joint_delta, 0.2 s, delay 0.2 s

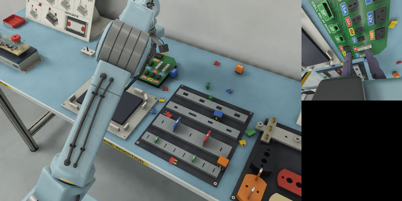R joints 9 42 37 76 -50 83 -78, 639 118 89, 0 0 -100, 99 -11 0, 30. Torso joints 422. Camera 12 -327 703, 55 39 -74, 53 -84 -5

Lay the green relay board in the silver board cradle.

R455545495434476523450500
